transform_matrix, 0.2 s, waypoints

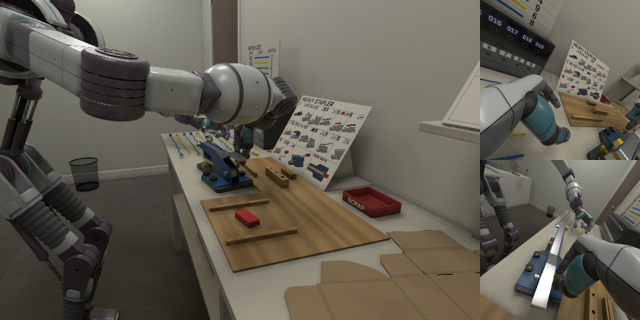R 671 -206 98, -19 1 -98, -26 96 6, 3, tips 21 40 153, 24 72 155, 9 56 79. L 626 165 83, 15 -88 -44, -98 -17 0, 34, tips 21 -20 153, 21 -95 154, 9 -55 93. Camera 534 -1143 385, 14 95 -30, 99 -14 0
right matrix: -0.948 -0.257 -0.189 0.671 -0.264 0.965 0.009 -0.206 0.180 0.058 -0.982 0.098; gripper: 0.003; thumb: 0.021 0.040 0.153; index: 0.024 0.072 0.155; middle: 0.009 0.056 0.079
left matrix: 0.080 -0.985 0.154 0.626 -0.438 -0.174 -0.882 0.165 0.896 0.003 -0.445 0.083; gripper: 0.034; thumb: 0.021 -0.020 0.153; index: 0.021 -0.095 0.154; middle: 0.009 -0.055 0.093

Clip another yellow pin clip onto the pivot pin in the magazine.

right matrix: -0.950 -0.249 -0.188 0.670 -0.256 0.967 0.011 -0.207 0.180 0.058 -0.982 0.095; gripper: 0.000; thumb: 0.022 0.047 0.151; index: 0.025 0.064 0.153
left matrix: 0.080 -0.985 0.155 0.626 -0.438 -0.174 -0.882 0.165 0.896 0.003 -0.445 0.083; gripper: 0.035; index: 0.021 -0.096 0.154
